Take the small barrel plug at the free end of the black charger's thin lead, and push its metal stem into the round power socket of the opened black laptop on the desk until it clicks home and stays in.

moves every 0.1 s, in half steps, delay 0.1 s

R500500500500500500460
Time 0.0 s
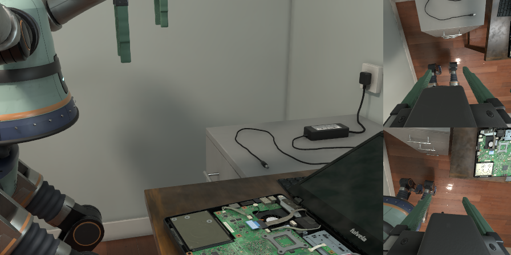C519 R467534450500600499523499403080e418493402 L480524523500600500523500403080e444495577

R506506500503504497460 L499500501
R514514500508510491460 L499500504
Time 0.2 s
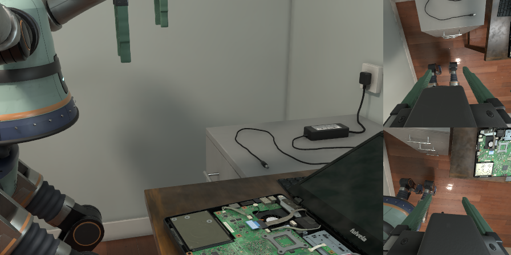C519 R467534450500600500523499403074e418493402 L480524523500600500523500403080e444495577

R523522499514516485460 L499502510e496492516
R531528499516520480464 L498504517e495490523
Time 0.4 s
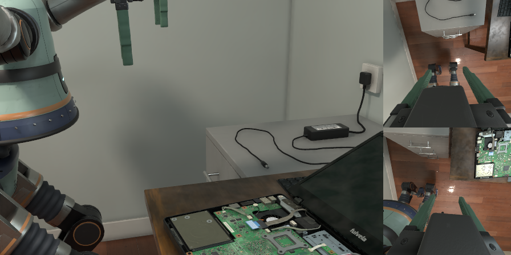C519 R469536450505600503518502402056e418496401 L480524524500600500523500403080e444495577

R538532500518522478500 L495504523e494490530
R544534503519524480500 L494504527e493488534
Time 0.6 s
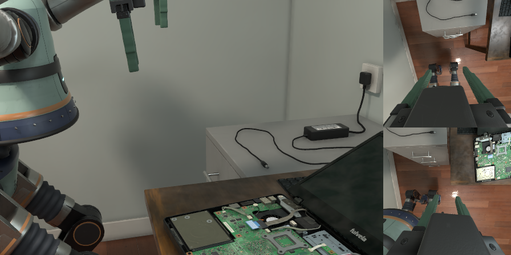C519 R473539450513599509510508401038e418504398 L480525526500600500523500403080e443494580

R547534506519524482500 L493504531e491484538
R551534510519524482500 L491504536e489484541
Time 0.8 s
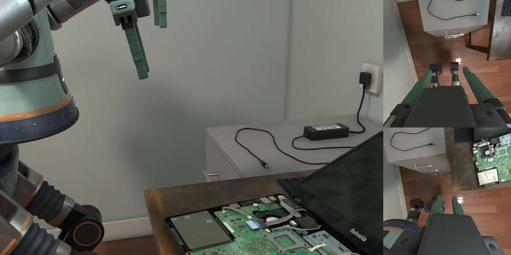C519 R478543450521597515502515401024e421516396 L479525529500600500523500403080e443492583

R558536514518526484500e524582512 L491504536e486482542
R564538516516528485500e503538506 L491506536e484482540
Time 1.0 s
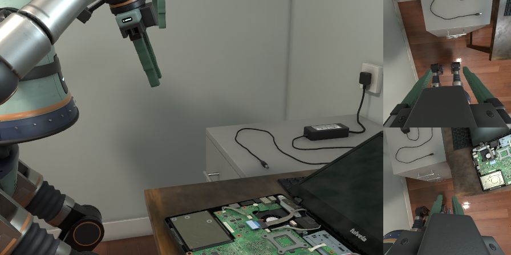C519 R484547452529594520494523403024e427530397 L478526533500600500523500403080e441491588

R571536520515528487500e504516504 L491506536e481484537
R582536527517528488500e516506507 L491506536e480484536
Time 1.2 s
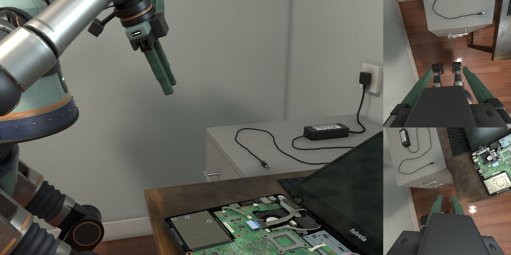C519 R491551454536591522486529405024e427535398 L477526537501600500523500403080e440489592

R586536531514530491500e548534525 L493504534e484488532
R589534537511530497500e577564550 L493502531e488494530
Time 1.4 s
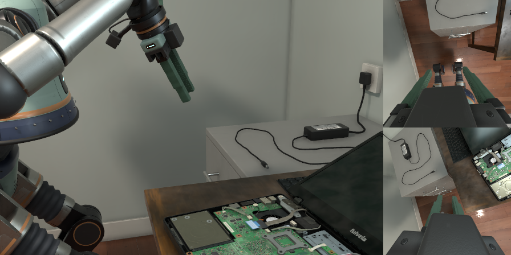C519 R500555456541588523477535409024e429535398 L476527540500600500523500403080e437487597

R591534547508528500500e590562568 L495504526
R589532551503528503500 L495504523
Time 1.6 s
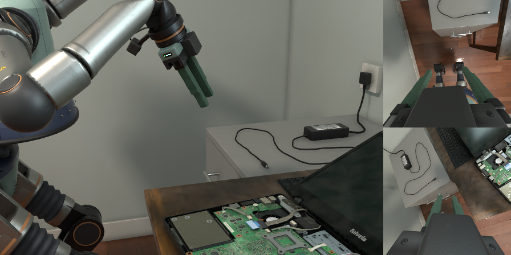C519 R509559461544587522467539414024e437542403 L475527544500600500523500403080e436486600

R585530552496530504500 L495504520
R581526557492532506500 L496502513
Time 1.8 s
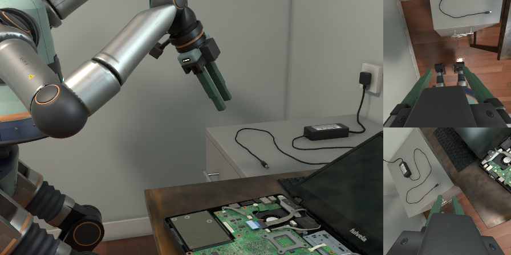C519 R519562467545588518458538418024e447548412 L475528546500600500523500403080e435487602

R573524557489532506500 L499502507
R561520552486532506500e565484588
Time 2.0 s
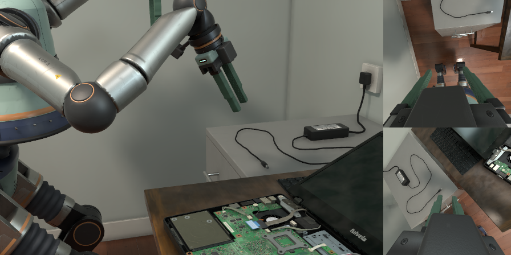C519 R527565473544589510447534422024e456550422 L475528547500600500523500403080e435487604

R550516549482532505500e556466577
R540512543480530503500e548456569
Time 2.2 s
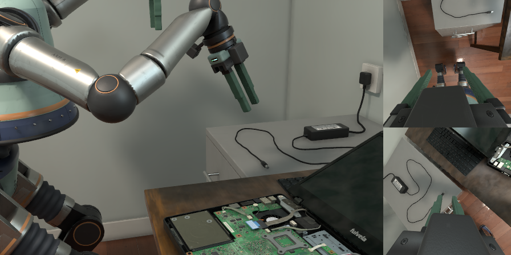C519 R534567479542591500437528428024e464548432 L475528547500600500523500403080e435487604

R532510536479530502500e539456567
R527510533479530499500e533458570 L499498499
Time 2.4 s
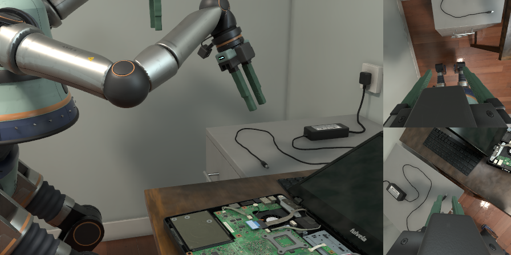C519 R538568484540591488429522433024e469544440 L475528547500600500523500403080e435487604

R518508531479530499500e526464571
R512506528480530498500e521466574
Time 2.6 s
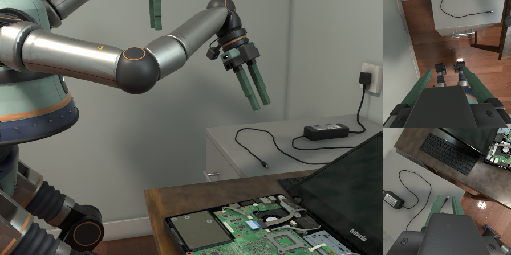C519 R540569487538589476422517440024e473539447 L474528547500600500523500403080e435487604

R509504525479528496500e514470573
R505506524477528495500e510472578
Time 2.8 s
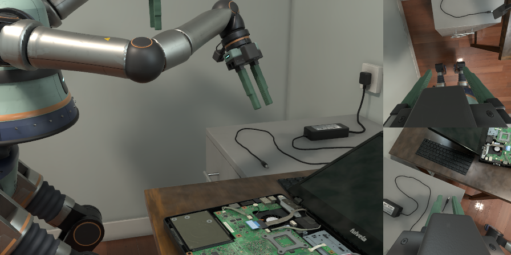C519 R541570490535587465416513448024e475535456 L474528547500600500523500403080e435487604

R501506523477528495500e504476581
R499504521479528494500e499476584
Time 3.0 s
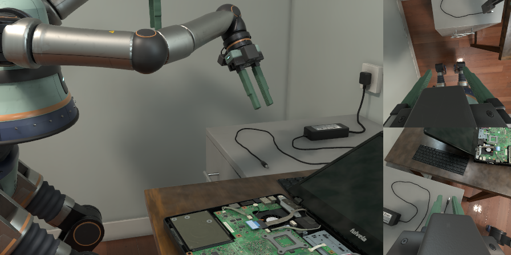C519 R542571493532583454411510456024e476532464 L474528547500600500523500403080e435487604

R498502517481524494500e492482572
R496502513486518495500e492488558
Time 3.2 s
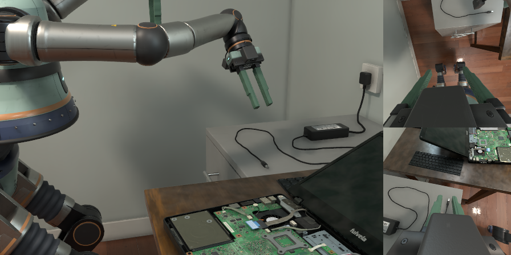C519 R541571495529578444407509465024e476530473 L474528547500600500523500403080e435487604

R497500509493510496500
R499500504497504497500
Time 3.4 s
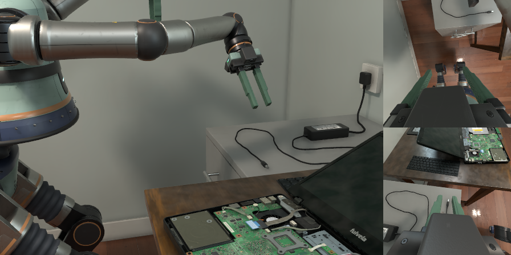C519 R541571496526575439405509470024e475528480 L474528547500600500523500403080e435487604

hold
hold
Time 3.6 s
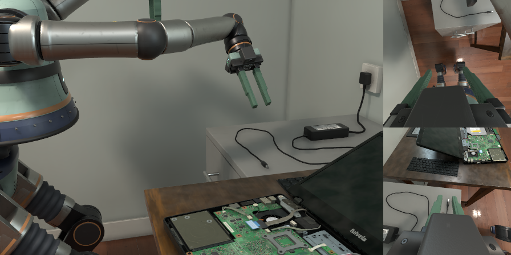C519 R541571496526574438405510471024e475528482 L474528547500600500523500403080e435487604

hold
R500504500 L500504500
R500514500e500514500 L500516500e500512500
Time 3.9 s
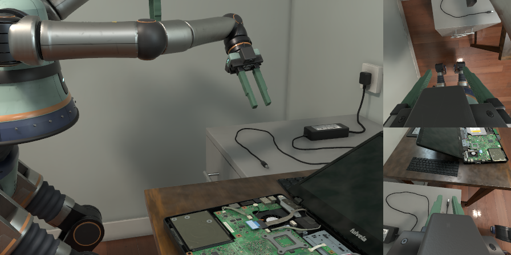C519 R541571496527574438405510471024e475528482 L474528547500600500523500403080e435487604

R500530500e500530500 L501532501e500528500
R500546500e500542500 L501544501e501542501
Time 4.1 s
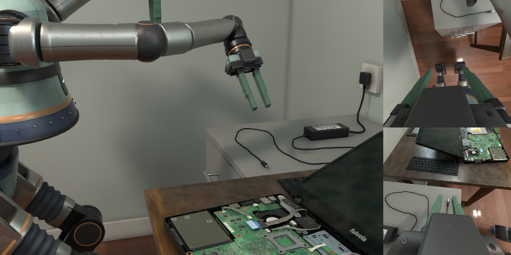C519 R541573496527574438405510471024e475529482 L474530547500600500523500403080e435488604

R500550500e500546500 L500550500e503546503
R500546500e500542500 L500546500e501542501
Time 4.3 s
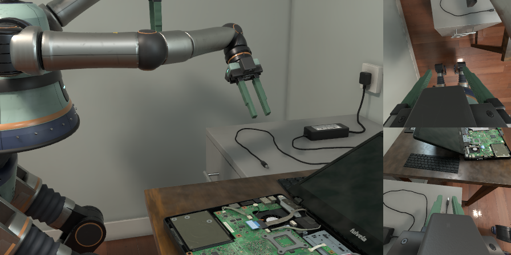C519 R541579496526574438405510471024e475534482 L474536547500600500523500403080e435493604

R500542500e500540500 L500542500e500540500
R501538499e500540500 L500538500e499538499
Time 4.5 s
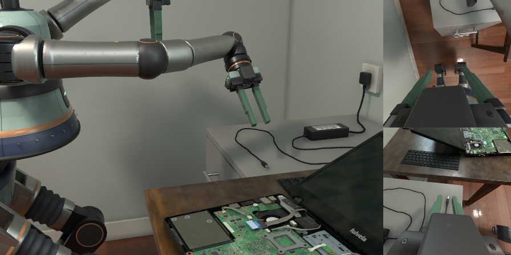C519 R541584496527574438405510471024e475539482 L474541547500600500523500403080e435497605

R500540500e500542500 L500540500e500540500
R500540500e500540500 L500540500e500540500
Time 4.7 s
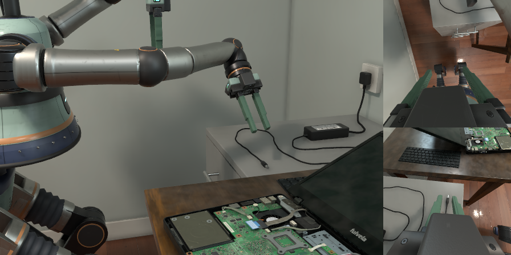C519 R541588496527574438405510471024e475543482 L474545547500600500523500403080e435502605

R500540500e500540500 L500540500e500540500
R500532500e500536500 L500532500e499538499
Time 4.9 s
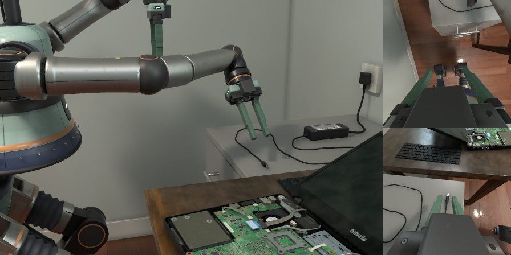C519 R541592496527574438405510471024e475547482 L474549547500600500523500403080e435506605

R500518500e500526500 L500518500e498528496
hold
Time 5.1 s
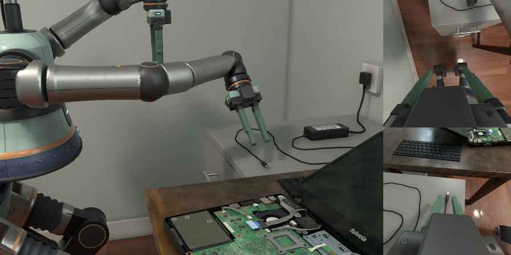C519 R541596496526574438405510471024e475552482 L475553547500600500523500403080e435510604

R500500500
hold
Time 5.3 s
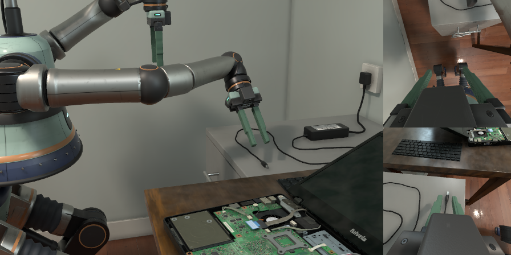C519 R541596496526574438405510471024e475553482 L474553547500600500523500403080e435512604

hold
hold
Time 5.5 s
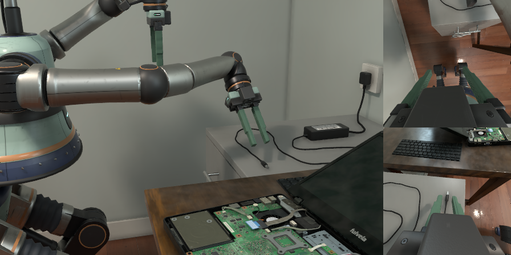C519 R541596496527574438405510471024e475553482 L474553547500600500523500403080e435512604

R505518491
R511536483e501508493
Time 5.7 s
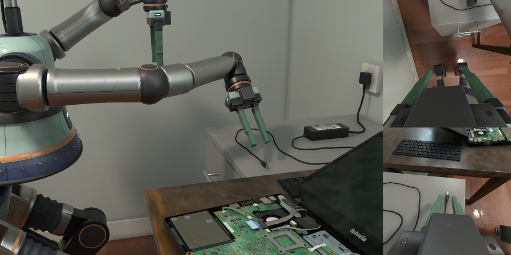C519 R541596496527574438405510471024e475553482 L474553547500600500523500403080e435512604

R511546483e500510494
R505544489
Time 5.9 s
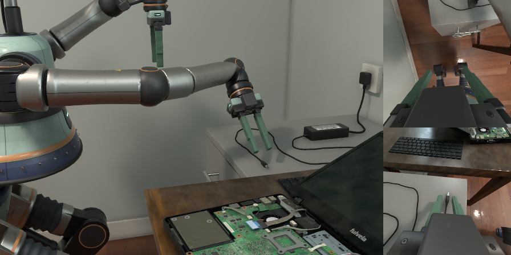C519 R543601494526574438405510471024e475554481 L474553547500600500523500403080e435512604

R501534496500498500500
R501522499
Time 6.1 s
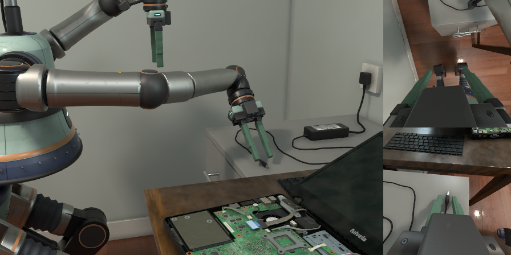C519 R543605493526574438405510471024e475556481 L474553547500600500523500403080e435511604

R500514500
R500508500
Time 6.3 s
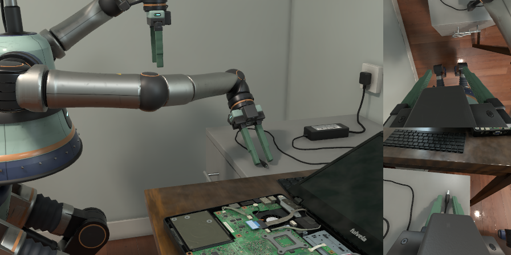C519 R543607493527574438405510470024e475557481 L474553547500600500523500403080e435511604

hold
hold
hold
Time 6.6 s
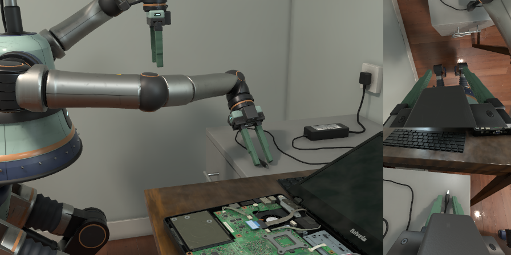C519 R543608493527574438405510470024e475557481 L474553547500600500523500403080e435511604

hold
hold
R500504500500500500476
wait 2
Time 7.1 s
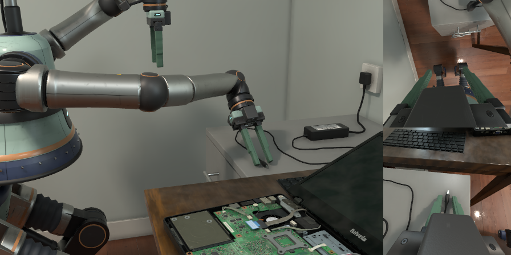C519 R543608493527574438405510470022e475557481 L474553547500600500523500403080e435511604

hold
hold
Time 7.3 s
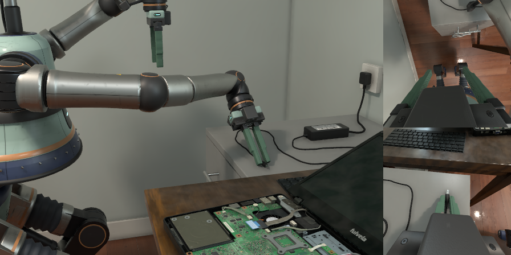C519 R543608493527574438405510470010e475557481 L474553547500600500523500403080e435511604

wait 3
R503494500
R501484499
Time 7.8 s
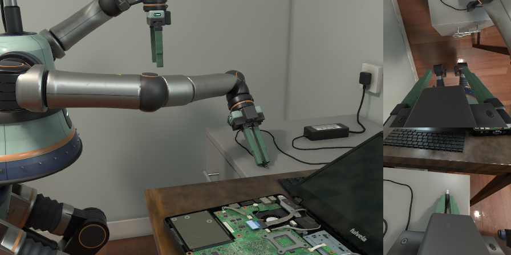C519 R543608493527574438405510470010e475557481 L474553547500600500523500403080e435511604

R495462490
R487446479500500503500
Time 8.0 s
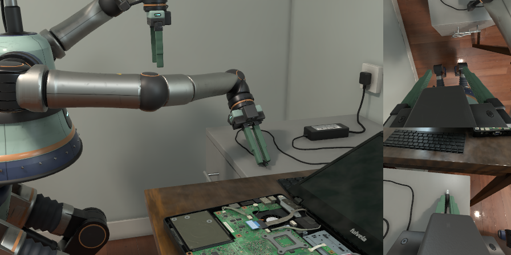C519 R543606492527574438405510470010e475557480 L475553547500600500523500403080e435511604

R475444457500498506500
R464452436497498506500e505458404 Le499500499
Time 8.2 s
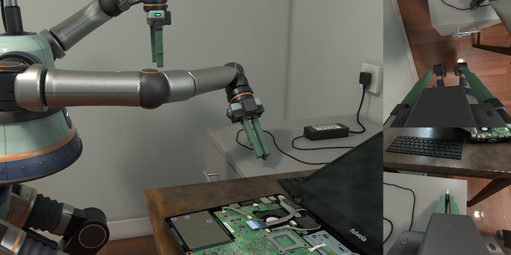C519 R542602491527574438405510470010e476554476 L474553547500600500523500403080e435511604

R456466421497498506500e495446394
R453478415497498506500e487446400
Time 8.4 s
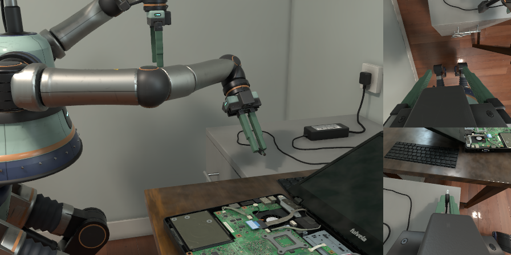C519 R538595484527574438405508468010e477550465 L474553547500600500523500403080e435512604

R455490411499498507500e477448405
R457500408e472450413
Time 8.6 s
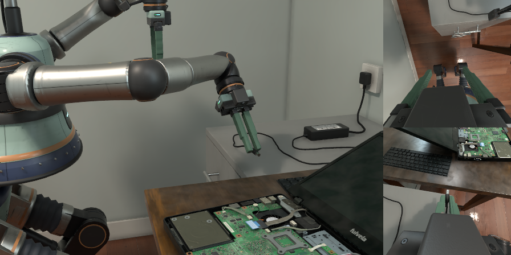C519 R533592475527574438406506467010e475544454 L474553547500600500523500403080e435512604

R462506406499500504500e468462418
R466512405499500504500e463484419
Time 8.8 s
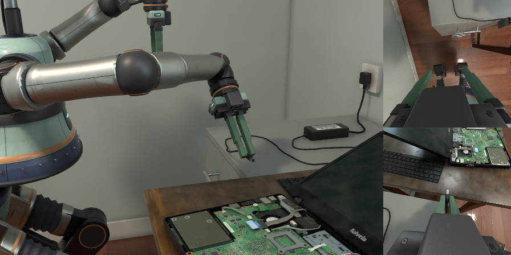C519 R529592465526574438406504466010e472538444 L474553547500600500523500403080e435512604

R476520406499498507500
R484522409499498507500
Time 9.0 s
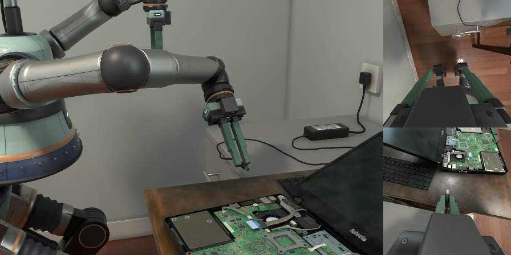C519 R525594454525574438406503466010e468536435 L474553547500600500523500403080e435512604

R495520429
R501518452499500501500
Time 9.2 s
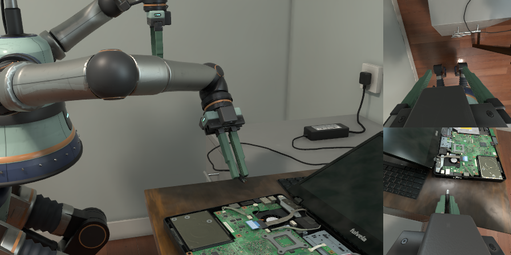C519 R523596444523575438406500465010e464537428 L474553547500600500523500403080e435512604

R505514472
R505506483
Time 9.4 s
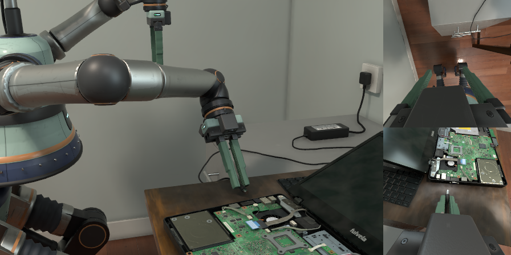C519 R523598439523575438406499465010e462539424 L474553547500600500523500403080e435512604

R504502490
R503500494
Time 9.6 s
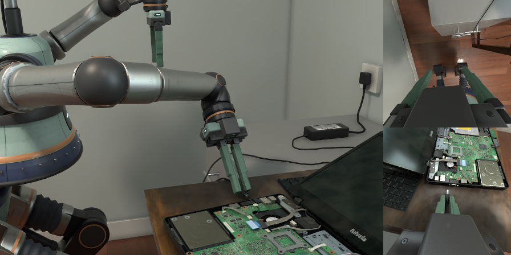C519 R523599437523575437406499465010e462539424 L474553547500600500523500403080e435512604

hold
hold
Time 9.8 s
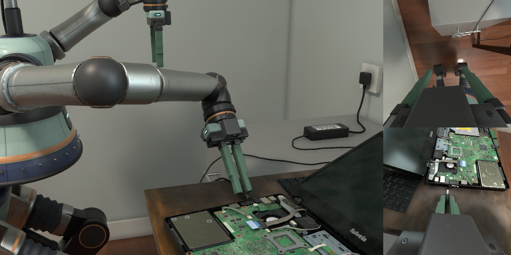C519 R524599436523575437406499465010e461539423 L474553547500600500523500403080e435512604

hold
hold
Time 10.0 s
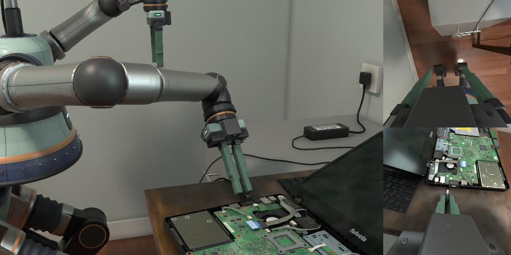C519 R524599436523574437406499465010e461539423 L474553547500600500523500403080e435512604

hold
R507500496500498500500
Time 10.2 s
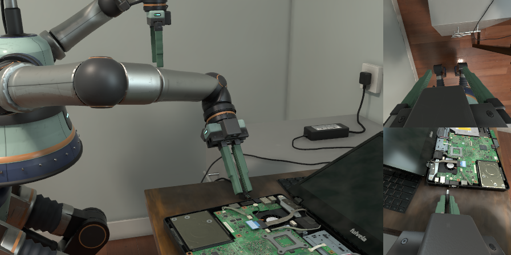C519 R524599436523574437406499465010e461539423 L474553547500600500523500403080e435512604

R511500491500496500500
R508500488
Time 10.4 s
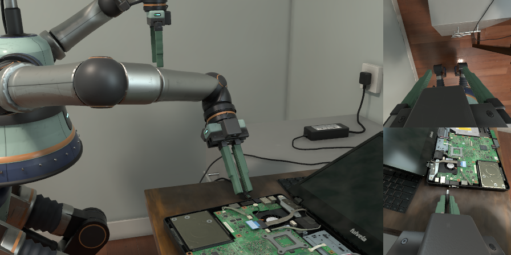C519 R524599436523574438407499464010e461539423 L474553547500600500523500403080e435512604

R505500491
R504500493
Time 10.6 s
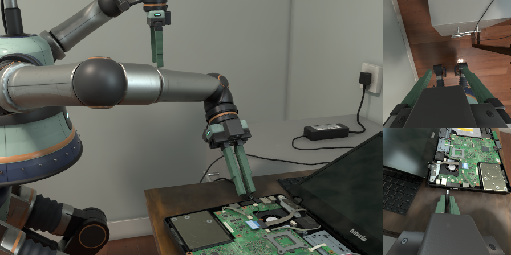C519 R525599435524575438407499463010e461539423 L474553547500600500523500403080e435512604

R501500493
R501500493
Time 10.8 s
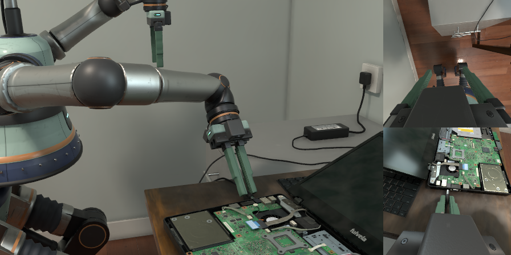C519 R526599434524575438407499463010e461539423 L474553547500600500523500403080e435512604

R503500494
R503500494
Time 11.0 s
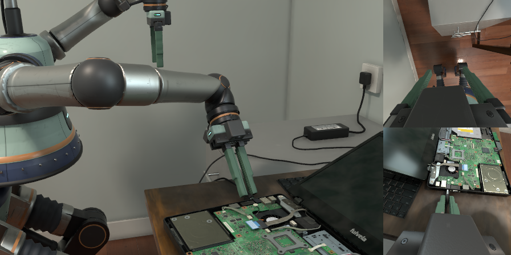C519 R526599433524575438407499463010e461539422 L474553547500600500523500403080e435512604

R504500493
hold
